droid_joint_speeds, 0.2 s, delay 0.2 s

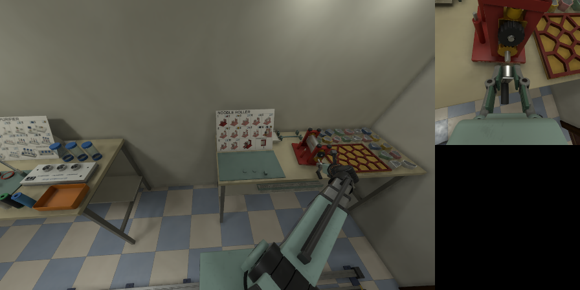R joints 54 83 59 59 39 -46 114, 557 -516 76, 74 -24 -63, -17 -97 16, 23. Torso joints 605. Base. Camera 37 165 791, 72 -5 -69, -6 -100 0

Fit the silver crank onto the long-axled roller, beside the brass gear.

[-0.01, 0.00, 0.005, 0.005, -0.01, 0.01, 0.01, 0.90, 0.000, 0.000, 0.000, 0.00]
